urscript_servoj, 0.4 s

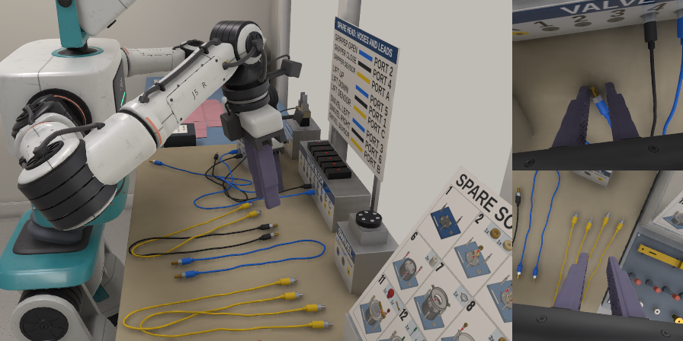R joints 119 74 -90 114 104 -102 27, 404 -349 1102, 19 5 -98, 25 -97 0, 27. L joints 86 34 -98 93 77 -76 62, 527 156 858, 17 0 -99, 2 -100 0, 24. Torso joints 363. Base. Camera 270 -1067 1497, 14 89 -43, 99 -15 1
servoj([2.0791, 1.2992, -1.5738, 1.9820, 1.8068, -1.7784, 0.4683]) # right
rq_move(201) # right
servoj([1.4994, 0.5963, -1.7070, 1.6249, 1.3501, -1.3195, 1.0901]) # left
rq_move(208) # left
set_torso([0.363])
set_base([0.000, 0.000, 0.0000])

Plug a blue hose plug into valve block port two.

servoj([2.0758, 1.3018, -1.5759, 1.9856, 1.8039, -1.7739, 0.4682]) # right
servoj([1.5088, 0.6139, -1.7300, 1.6820, 1.3428, -1.3104, 1.1332]) # left
set_torso([0.365])
set_base([0.000, 0.000, 0.0001])
